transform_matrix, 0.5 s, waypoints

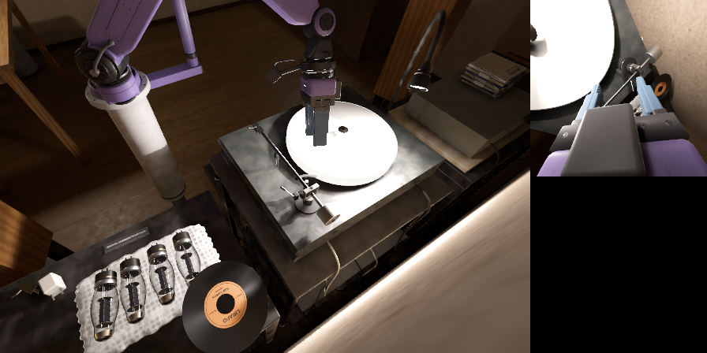R 444 340 226, 42 -18 -89, 80 -40 45, 62. Camera 738 29 633, -50 31 -81, 52 85 0
matrix: 0.435 0.798 0.417 0.444 0.900 -0.396 -0.180 0.340 0.021 0.454 -0.891 0.226; gripper: 0.062

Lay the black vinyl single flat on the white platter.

matrix: 0.391 0.462 0.796 0.483 0.920 -0.208 -0.331 0.172 0.013 0.862 -0.507 0.229
